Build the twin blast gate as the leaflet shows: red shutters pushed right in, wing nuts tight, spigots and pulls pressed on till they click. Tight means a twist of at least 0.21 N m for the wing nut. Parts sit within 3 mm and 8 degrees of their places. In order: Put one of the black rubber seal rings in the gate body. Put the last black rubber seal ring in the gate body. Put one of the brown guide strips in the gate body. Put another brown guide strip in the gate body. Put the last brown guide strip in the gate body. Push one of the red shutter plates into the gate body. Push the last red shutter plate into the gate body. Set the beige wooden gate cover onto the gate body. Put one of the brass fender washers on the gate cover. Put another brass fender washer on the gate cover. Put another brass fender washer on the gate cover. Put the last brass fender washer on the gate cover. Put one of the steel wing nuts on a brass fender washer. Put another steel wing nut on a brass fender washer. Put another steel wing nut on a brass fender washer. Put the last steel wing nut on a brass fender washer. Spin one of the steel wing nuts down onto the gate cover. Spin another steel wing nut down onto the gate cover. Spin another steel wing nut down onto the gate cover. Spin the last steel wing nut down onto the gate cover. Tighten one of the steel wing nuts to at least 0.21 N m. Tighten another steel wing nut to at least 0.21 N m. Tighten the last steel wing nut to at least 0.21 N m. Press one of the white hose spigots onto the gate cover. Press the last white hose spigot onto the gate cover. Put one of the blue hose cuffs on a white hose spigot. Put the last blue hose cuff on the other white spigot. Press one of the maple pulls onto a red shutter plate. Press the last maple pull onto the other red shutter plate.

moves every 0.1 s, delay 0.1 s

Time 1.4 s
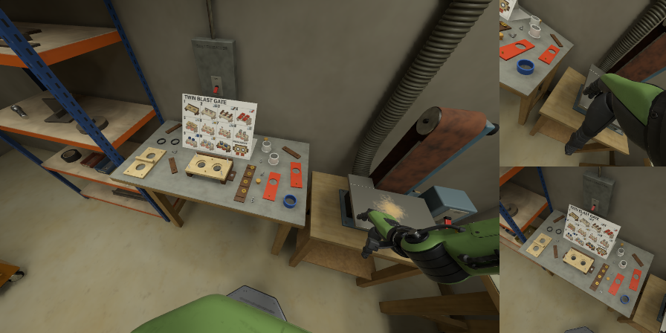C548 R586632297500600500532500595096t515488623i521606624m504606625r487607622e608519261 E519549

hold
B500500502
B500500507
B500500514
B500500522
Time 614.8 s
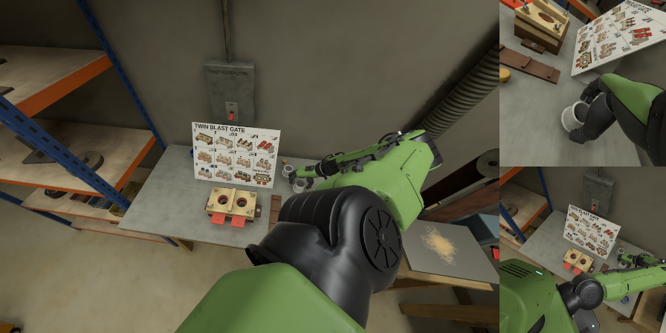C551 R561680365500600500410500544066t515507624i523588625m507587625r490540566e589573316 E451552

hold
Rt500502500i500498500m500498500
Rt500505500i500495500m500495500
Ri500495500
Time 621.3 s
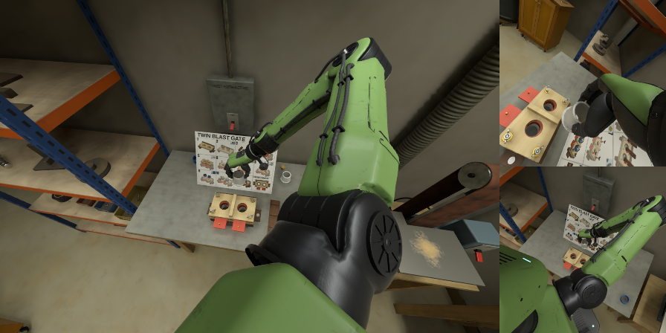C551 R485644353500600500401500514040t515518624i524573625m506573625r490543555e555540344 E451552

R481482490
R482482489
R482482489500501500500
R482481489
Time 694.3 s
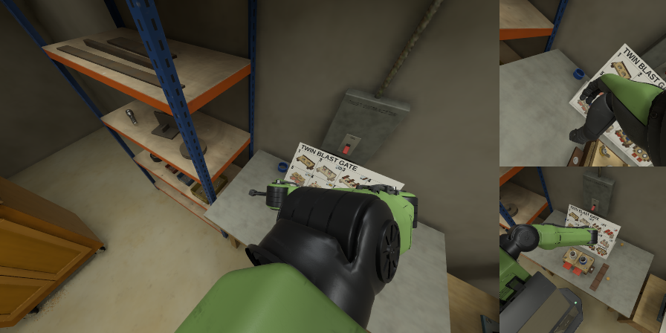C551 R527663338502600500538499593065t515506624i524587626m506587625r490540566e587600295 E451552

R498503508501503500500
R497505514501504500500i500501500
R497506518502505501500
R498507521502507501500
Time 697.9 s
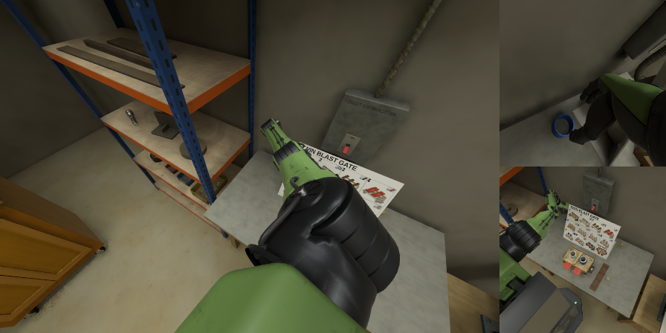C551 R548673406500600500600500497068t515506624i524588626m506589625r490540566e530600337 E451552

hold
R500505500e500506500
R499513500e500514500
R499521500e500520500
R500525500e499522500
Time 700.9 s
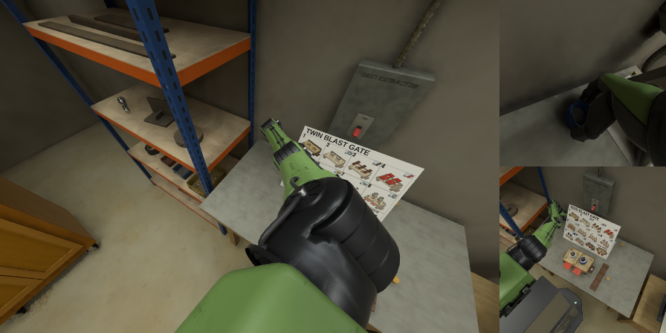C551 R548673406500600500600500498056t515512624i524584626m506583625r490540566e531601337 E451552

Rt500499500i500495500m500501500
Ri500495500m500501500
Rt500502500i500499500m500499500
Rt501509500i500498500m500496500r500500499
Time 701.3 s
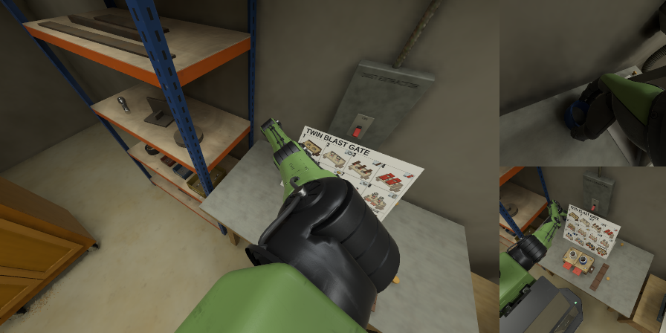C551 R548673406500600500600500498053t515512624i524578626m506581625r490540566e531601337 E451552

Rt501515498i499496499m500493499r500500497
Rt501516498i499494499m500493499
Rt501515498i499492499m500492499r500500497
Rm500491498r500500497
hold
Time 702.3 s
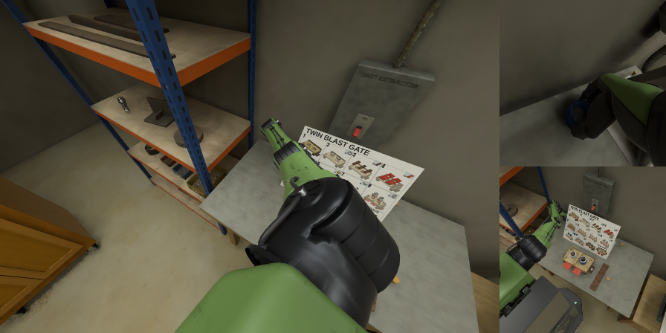C551 R548673406500600500600500498049t515515624i524579625m506579625r490540559e531601336 E451552

R500494500r500501499e500494500
R500486500e500486500
R500479499e501481499
R500474499m500492498r500501499e501478499
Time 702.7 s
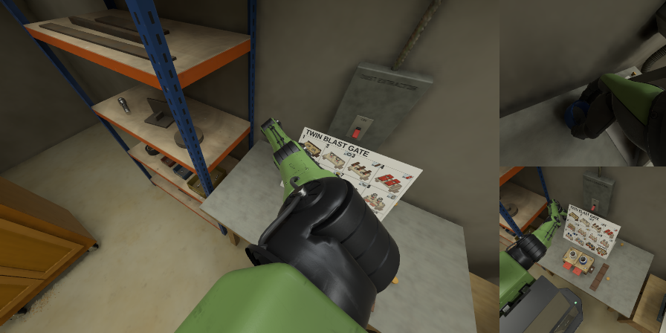C551 R548672406500600500600500498049t515515624i524579625m506579626r490542557e531600336 E451552

R500473499e501478500
R500474499e501478500
R500477499e500478500
R500477499e500478500
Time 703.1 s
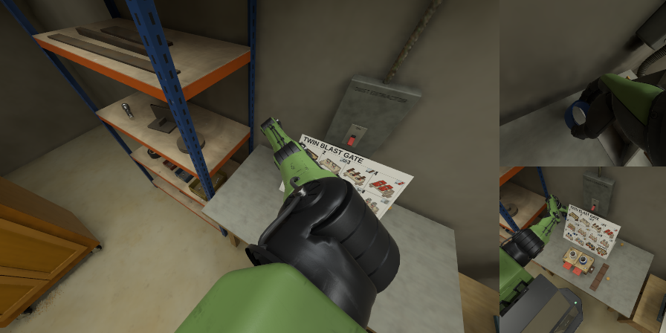C551 R548671406500600500600500498049t515515624i524579625m506579625r490543556e531601336 E451552

R500477499e500478500
R500481499e499478500
R500489499e499484500
hold
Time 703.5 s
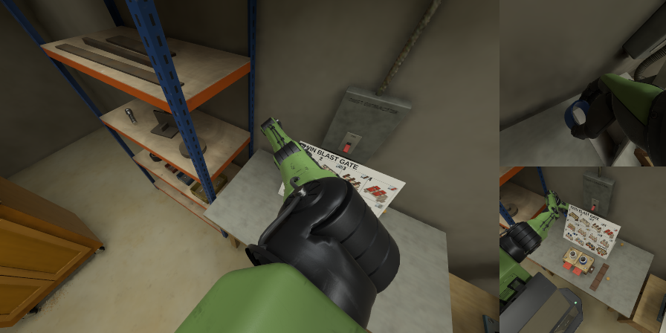C551 R548672406500600500600500498049t515515624i524579625m506579625r490543556e531601337 E451552

hold
hold
hold
hold
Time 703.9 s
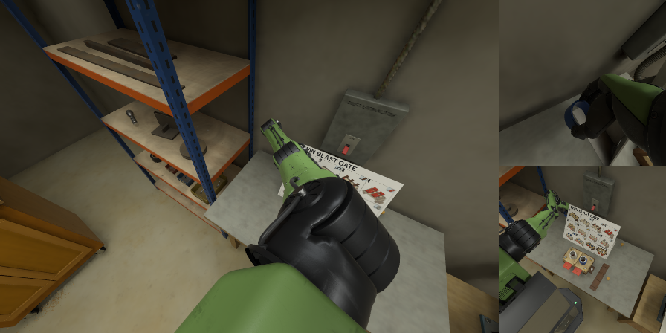C551 R548673406500600500600500498049t515515624i524579625m506579625r490543556e531601336 E451552

R495499499500498500500
R490501498500495500500
R484503497500492499500
R480503496500490500500
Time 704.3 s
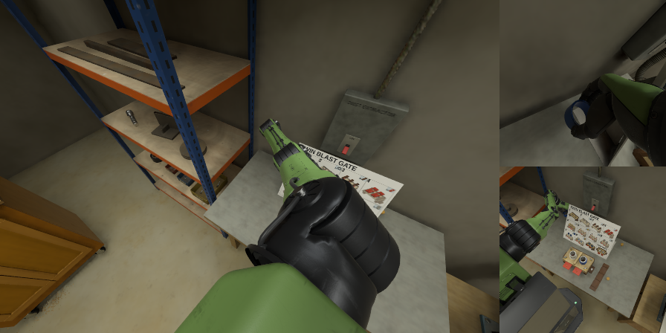C551 R546673406500600500600500501049t515515624i524579625m506579625r490543556e531602335 E451552

R477502494500488500500
R475502492500487500500
R475502489500487500500
R476501488500487501500
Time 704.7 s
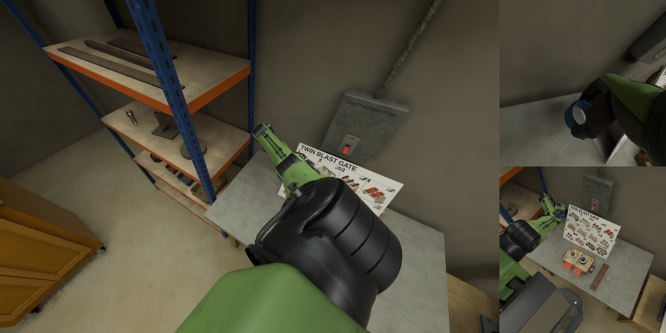C551 R537674403501600500598499518049t515515624i524579625m506579625r490543556e534609330 E451552

R477500487500486501500
R478499487500486501500
R480498484500487500500
R481496481500487500500
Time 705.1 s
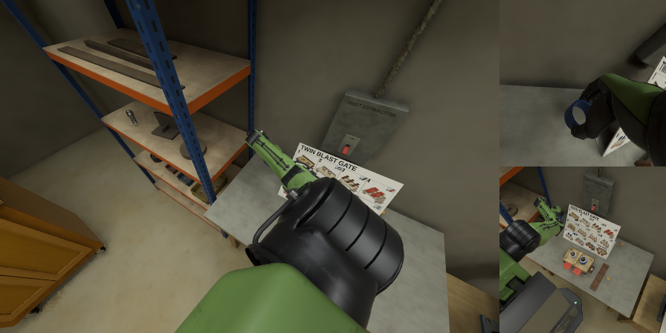C551 R528674398501600500594499535049t515515624i524579625m506579625r490543556e538614323 E451552

R481495478500486500500
R481494476499486500500
R482493475499487500500
R484492474500487500500
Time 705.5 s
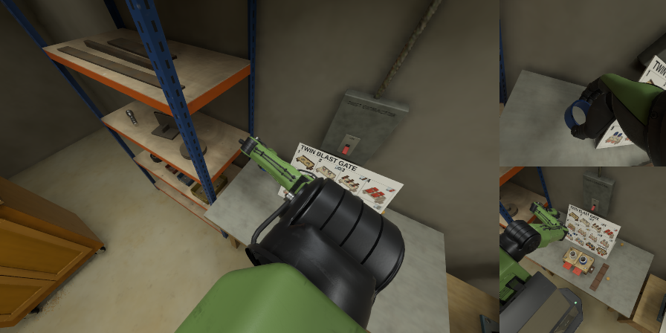C551 R520672389501600500583499555049t515515624i524579625m506579625r490543556e544618316 E451552

R486493474500487501500
R488493474500487500500
R489491474499487500500
R490489474499488500500
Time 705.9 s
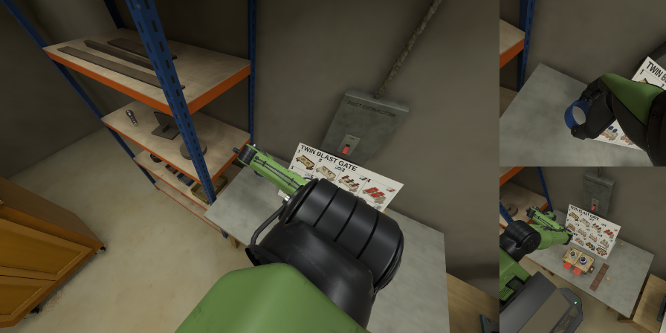C551 R514668378500600501571500570049t515515624i524579625m506579625r490543556e551620310 E451552

R491490476500489500500
R492492480500490500500
R494493484499492500500
R495494488500495500500
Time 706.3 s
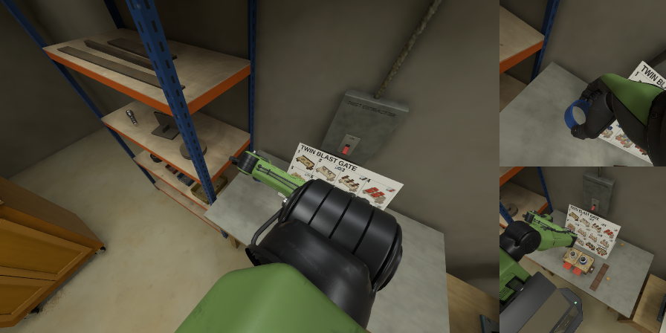C551 R511664368500600500558500582049t515515624i524579625m506579625r490543556e557620305 E451552

hold
R498499498
R499500500499500500500
R499500500
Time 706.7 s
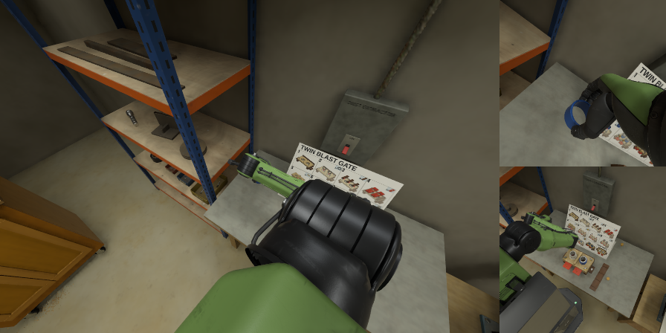C551 R510662365500600500554500584049t515515624i524579625m506579625r490543556e559620304 E451552

hold
B499500499
B492500494
B478500484
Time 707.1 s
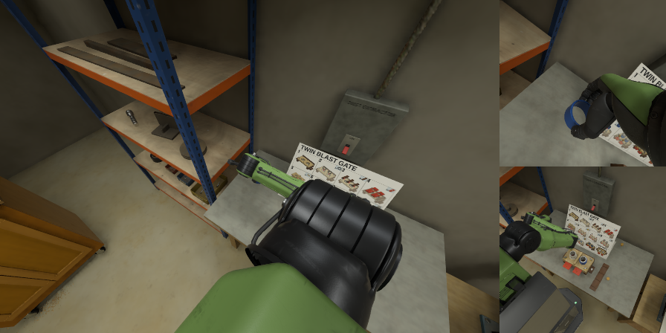C551 R509662365500600500554500584049t515515624i524579625m506579625r490543556e559620304 E451552

B462501473
R505498496501500501500 B451502464
R506498495 B445502460
B445502461
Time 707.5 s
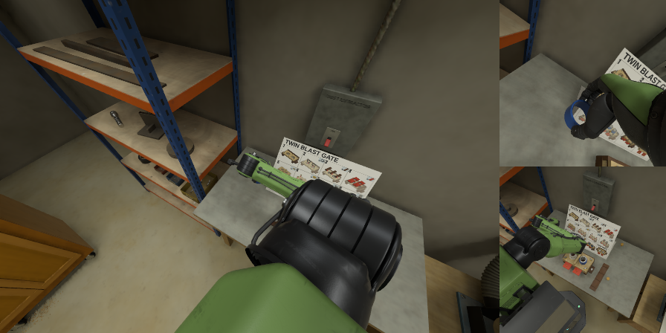C551 R510663364500600500554500584049t515515624i524579625m506579625r490543556e559620303 E451552

B449502464
B460501471
B474501482
R497500502 B488500494
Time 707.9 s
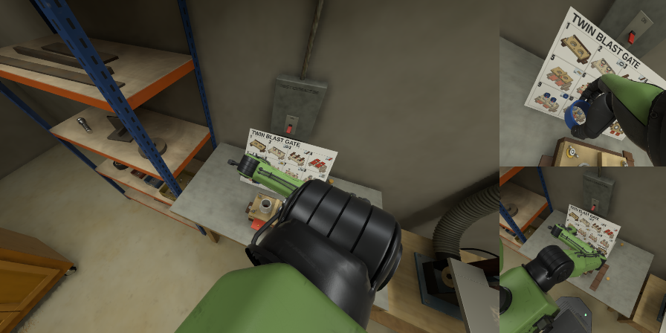C551 R509662365500600500554500584049t515515624i524579625m506579625r490543556e558620305 E451552

R496501503 B489500507
B477500520
B462499532
B450498540
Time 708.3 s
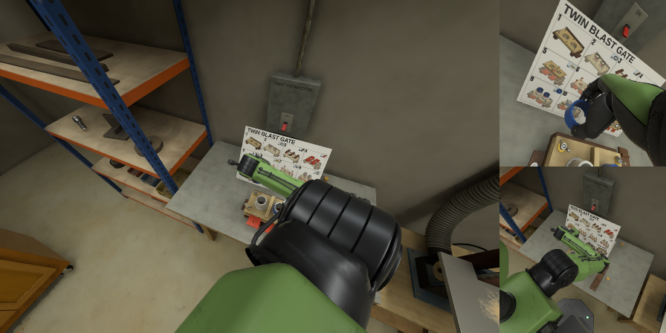C551 R510663364500600500554500584049t515515624i524579625m506579625r490543556e560620302 E451552

R505496494 B444498543
R501499498 B443498543
B449498540
B459499532
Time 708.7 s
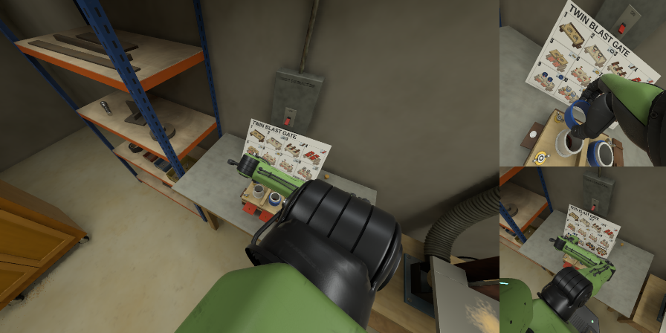C551 R509662365500600500554500584049t515515624i524579625m506579625r490543556e558621305 E451552

B473499521
R499500501 B489500509
hold
hold
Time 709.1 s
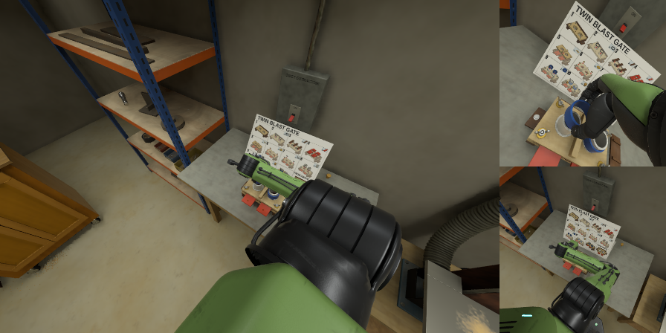C551 R509662365499600500554500584049t515515624i524579625m506579625r490543556e557621305 E451552

hold
hold
hold
hold
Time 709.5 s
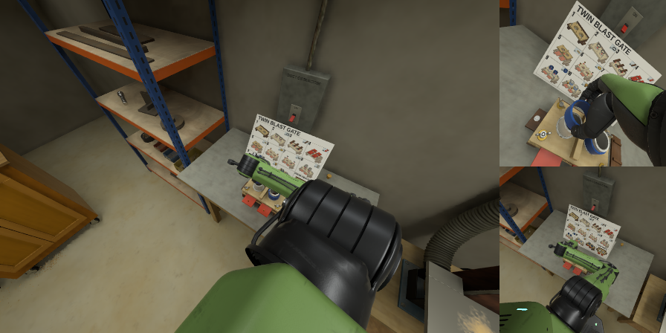C551 R510663364500600500554500584049t515515624i524579625m506579625r490543556e559620303 E451552

hold
hold
R500495499499500499500
R501491497499500498500
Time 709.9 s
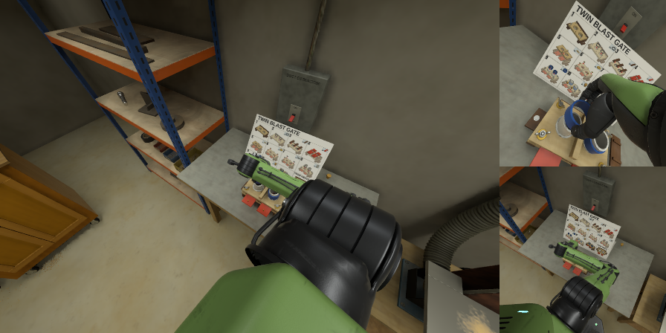C551 R509663365500600500554500584049t515515624i524579625m506579625r490543556e559620304 E451552

R501493498499500498500
R500497499
hold
hold
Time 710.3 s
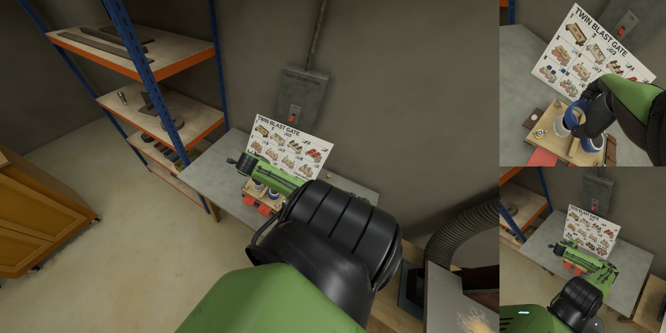C551 R509660364502600499554500584049t515515624i524579625m506579625r490543556e558620305 E451552

hold
R500501499
R500505500e500505500
R500512500e500513500
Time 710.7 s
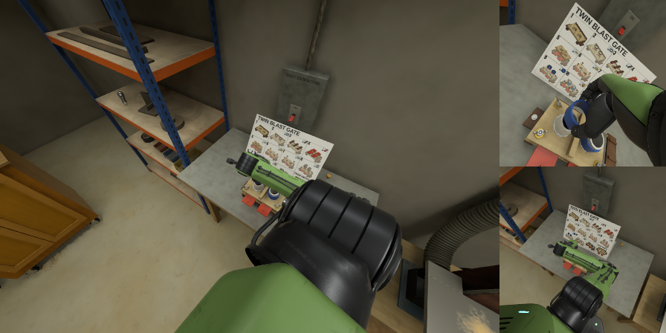C551 R509660364502600499554500584049t515515624i524579625m506579625r490543556e558620305 E451552

R500517500e500518500
R499517500e500518500
R499511500e500512500
hold
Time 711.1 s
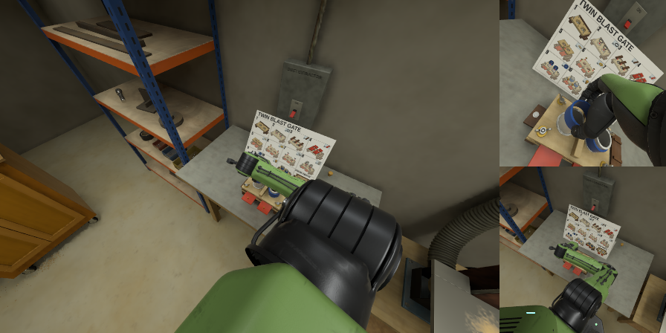C551 R509660364502600499554500584049t515515624i524579625m506579625r490543556e558620305 E451552

hold
hold
hold
R501501500
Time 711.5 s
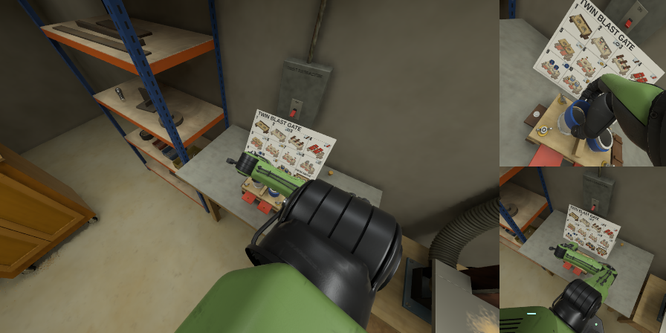C551 R509660364502600499554500584049t515515624i524579625m506579625r490543556e558620305 E451552

R502502499
hold
hold
hold
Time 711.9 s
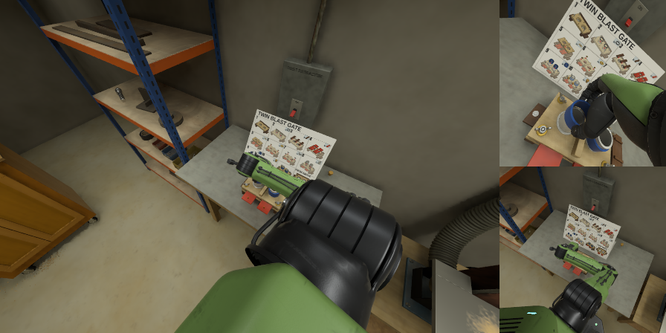C551 R510661364502600499554500584049t515515624i524579625m506579625r490543556e558620304 E451552

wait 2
R500501500
R500504500e500505500
R500507500e500508500
Re500506500
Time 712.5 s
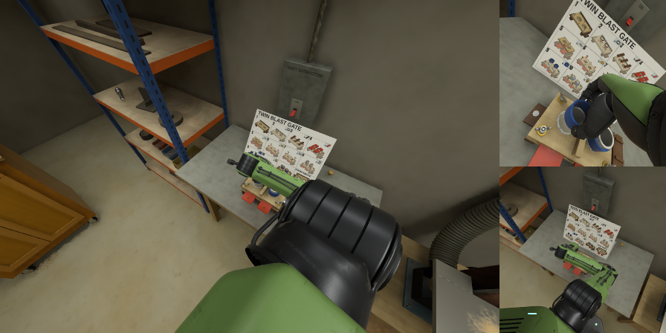C551 R510661364502600499554500584049t515515624i524579625m506579625r490543556e558620304 E451552

hold
hold
hold
R500502499
R500508500e500508500
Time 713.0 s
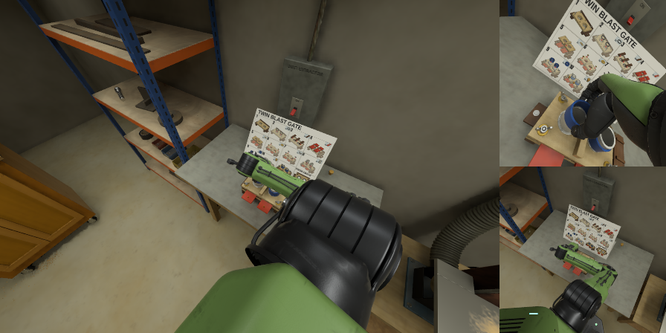C551 R510661364502600499554500584049t515515624i524579625m506579625r490543556e558620305 E451552

R500515500e500516500
R499519500e500521500
R499517500e500519501
R500511500e500513500
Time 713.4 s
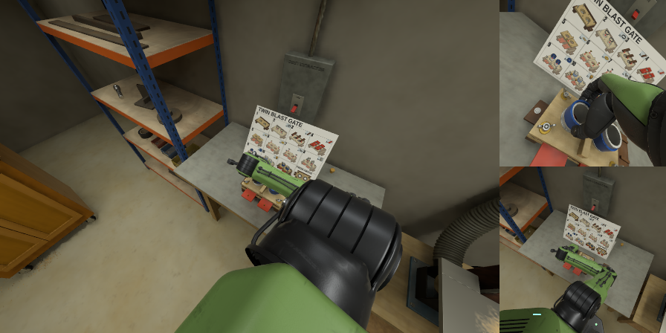C551 R510661364502600499554500584049t515515624i524578625m506579625r490543556e558620304 E451552

hold
hold
hold
hold
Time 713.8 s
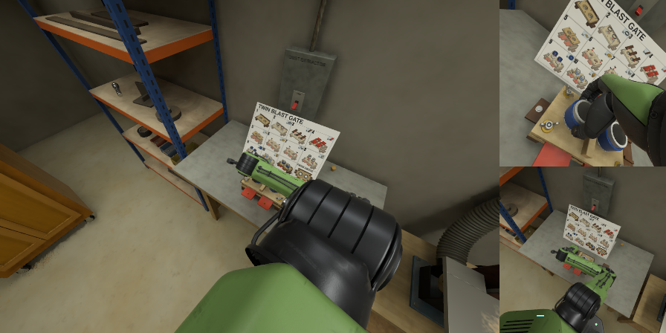C551 R510660364502600499554499584049t515515624i524578625m506579625r490543556e558620305 E451552

Rt500511499i500495500m500493499
Rt500504500i500498500m500498500
Rt500499500i500501500m500501500
Rt500498500i500502500m500502500
Rt500497500i500503500m500503500
Rt500496500i500504500m500504500
Rt500494500i500506500m500505500r500498504
Rr500499505
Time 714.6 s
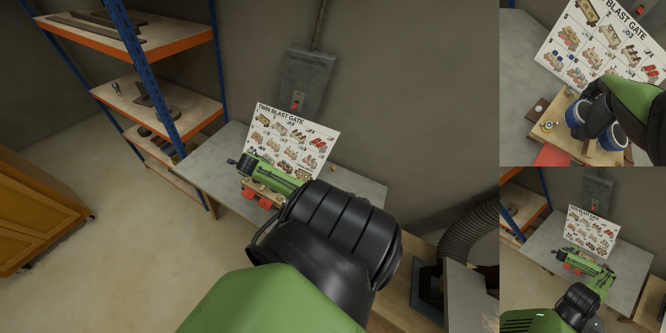C551 R510661364502600499554500584056t514511624i524582626m506583625r490543556e558620304 E451552

Rr500499505
Rr500499506
Rr500499505
Rr500499504
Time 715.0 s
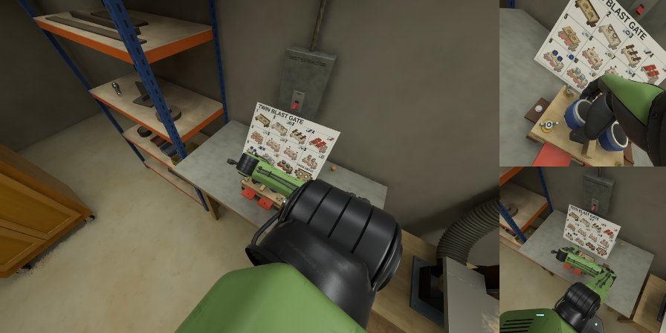C551 R510661364502600499554500584065t514507624i524586626m506586625r490541562e558620304 E451552

hold
hold
R500498500
R500492500e500492500
R499483500e500483500
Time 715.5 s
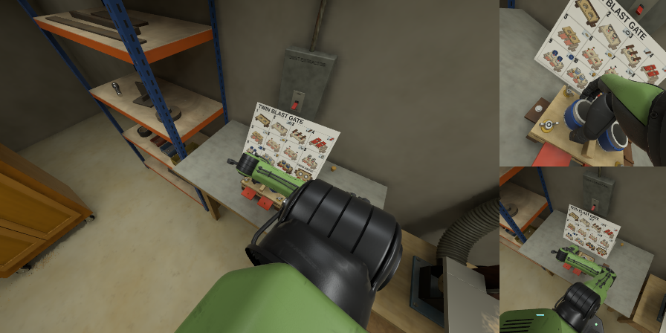C551 R510661364502600499554499584065t514506624i524587626m506586625r490540566e558620305 E451552

R500476500e500478500
R500473499e501476501
R500473499e501477501
R500475500e500477501
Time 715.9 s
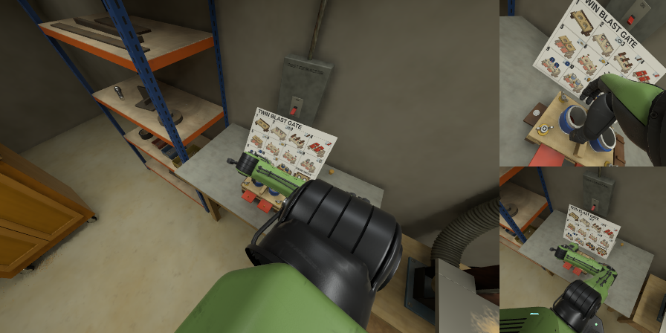C551 R510660364503600499554499584065t514506624i524587626m506586625r490540566e558620305 E451552

R501479501e500478500
R501485500e501480498
hold
hold
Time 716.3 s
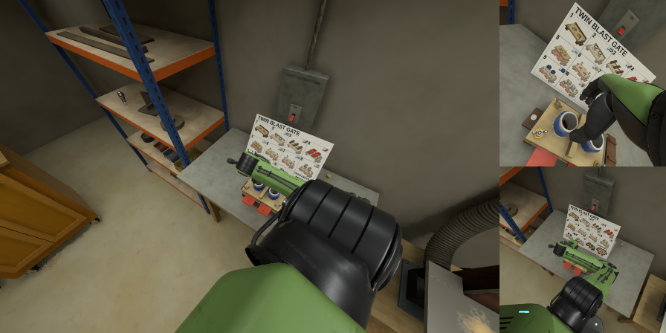C551 R510661364502600499554499584065t514506624i524587626m506586625r490540566e558620305 E451552

hold
R499499501
hold
R501499499t501505500i500496500m500495500
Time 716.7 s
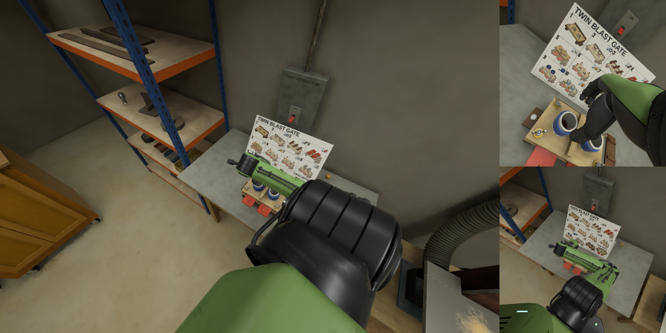C551 R510661364502600499554500584065t514506624i524587626m506586625r490540566e558620304 E451552

R505500496501500499500t501512500i500489500m500488500
R509500493501501499500i500489500m500488500
R514500490501502498500t500503500i499499500m500498500
R518500488501502497500t500514498i499494499m500494498r500500498
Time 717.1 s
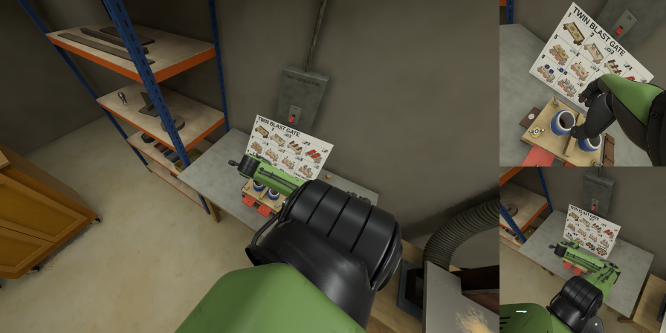C551 R512661362503600500555499584047t515515624i524578626m506577625r490540566e561619304 E451552

R522501485502502497500t500503500i500497500m500498500r500500501
R524503482502502497500t500499500i500499500m500499500r500500501
R526504481501502496500t500507499i500494500m500495500r500500499
R526504482501502496500t500499500i500499500m501500500r500500501
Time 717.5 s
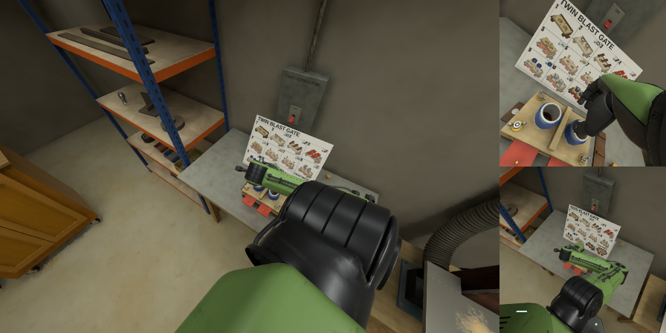C551 R521661356507600502557494582038t515521624i524574626m506574625r490540566e570615301 E451552

R525505482501502497500r500500501
R525506483500503497500r500500501
R524508483500503497500
R523508484500503498500m499501500
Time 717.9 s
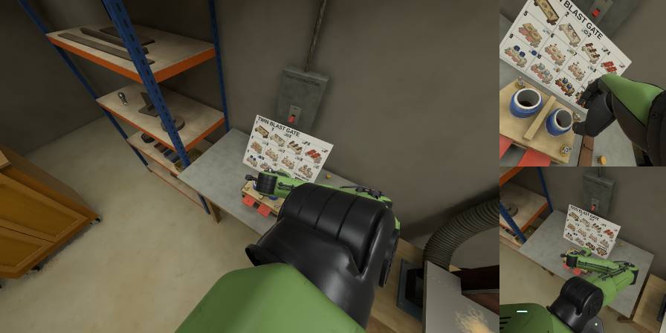C551 R532664349512599503559491580037t515521624i524573626m507573625r490540567e579608298 E451552

R523509483500504498500
R524510482500504499500
R524512482499504499500
R523514483499504500500
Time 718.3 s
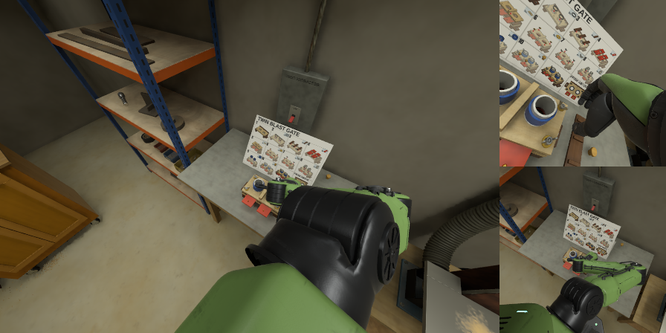C551 R543667342514599502563489577038t515520624i524573626m506574625r490540566e586602296 E451552

R521515484499505501500
R521515485500505501500
R521516485500506502500
R521517485500506503500
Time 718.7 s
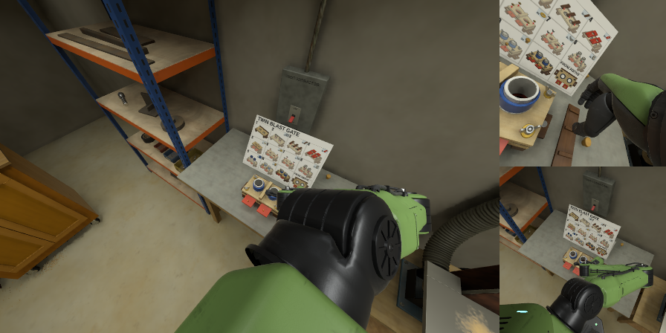C551 R552674335514599500568490572038t515520624i524573626m506574625r490540566e591597292 E451552

R523518483500506503500
R523518483500507504500
R522518483500508504500
R521517483500508504500
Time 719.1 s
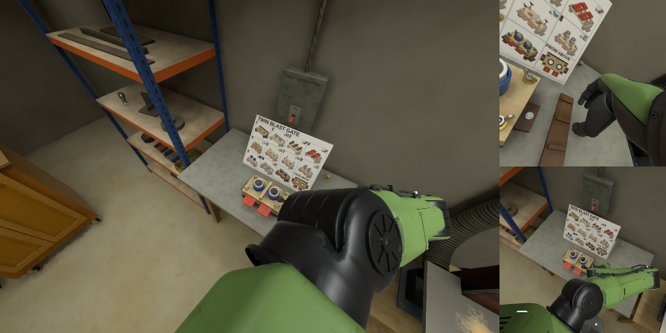C551 R562681328508600499575494566038t515520624i524573626m506574625r490540566e595594287 E451552

R520516485501508504500
R517515487501507504500
R512511491501505503500
R508507494501504502500
